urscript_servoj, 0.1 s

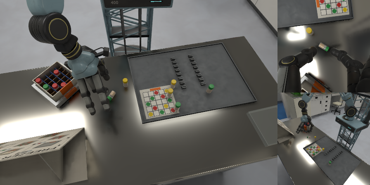R joints 39 31 23 116 17 42 -29, 617 -87 983, 4 39 -92, 100 -3 3, 34, tips 0 -30 176, 30 125 157, 0 28 178, -30 124 157. Torso joints 530. Camera 1022 30 1583, -51 2 -86, 4 100 0
servoj([0.6720, 0.5352, 0.4048, 2.0196, 0.2887, 0.7335, -0.5115])
rq_move(198)
set_thumb([0.000, -0.030, 0.176])
set_index([0.030, 0.125, 0.157])
set_middle([0.000, 0.028, 0.178])
set_ring([-0.030, 0.124, 0.157])
set_torso([0.530])

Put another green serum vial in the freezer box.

servoj([0.6769, 0.6234, 0.4412, 1.9015, 0.1860, 0.9078, -0.6794])
set_ring([-0.030, 0.125, 0.157])
